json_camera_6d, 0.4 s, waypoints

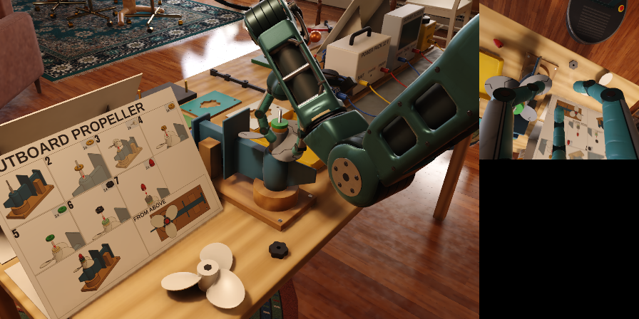R 96 -41 852, -1 84 55, -72 38 -58, 54, tips 0 -35 153, 31 18 152, -30 17 153. Base. Camera 674, 0 -83 -55
{"arm": {"position": [0.096, -0.041, 0.852], "rotation": [0.693, 0.401, -0.600, -0.721, 0.377, -0.581], "gripper": 0.054, "thumb": [0.000, -0.035, 0.153], "index": [0.031, 0.018, 0.152], "middle": [-0.030, 0.017, 0.153]}, "base": [0.000, 0.000, 0.000]}

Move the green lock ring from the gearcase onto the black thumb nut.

{"arm": {"position": [0.086, -0.113, 0.915], "rotation": [0.727, 0.383, -0.570, -0.686, 0.398, -0.609], "gripper": 0.054, "thumb": [0.000, -0.035, 0.153], "index": [0.031, 0.018, 0.153], "middle": [-0.030, 0.018, 0.153]}, "base": [0.000, 0.000, 0.000]}
